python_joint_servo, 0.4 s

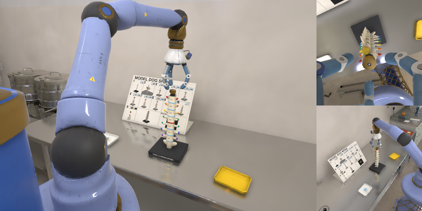R joints -15 36 -62 72 32 89 117, 526 -182 325, 0 0 -100, -94 -35 0, 60, tips 0 -38 146, 33 19 146, -33 19 146. Torso joints 530. Base. Camera -270 -190 525, 93 8 -35, 10 -99 4
arm.servo_j([-0.258, 0.635, -1.085, 1.260, 0.554, 1.553, 2.045])
arm.gripper.move(0.060)
arm.move_thumb(0.000, -0.038, 0.146)
arm.move_index(0.033, 0.019, 0.146)
arm.move_middle(-0.033, 0.019, 0.146)
torso.move(0.530)
base.move(0.000, 0.000, 0.000)

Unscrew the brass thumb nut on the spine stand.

arm.servo_j([-0.287, 0.665, -1.143, 1.291, 0.598, 1.543, 2.323])
arm.move_thumb(0.000, -0.038, 0.147)
arm.move_index(0.033, 0.019, 0.147)
arm.move_middle(-0.033, 0.019, 0.147)
